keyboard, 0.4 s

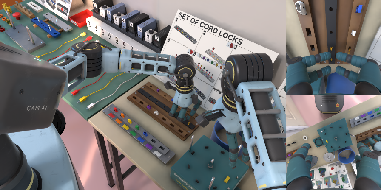R 187 542 355, 0 100 0, -40 0 92, 112, tips 19 -66 131, 19 66 131, -19 66 131, -19 -66 131. L 146 758 593, 11 99 -13, 70 1 71, 9, tips 19 12 109, 19 -12 109, -19 -12 109, -19 13 109. Base. Camera 791, -1 73 68, 100 2 0

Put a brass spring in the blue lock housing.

L> d22 f2 w14 i4 j4
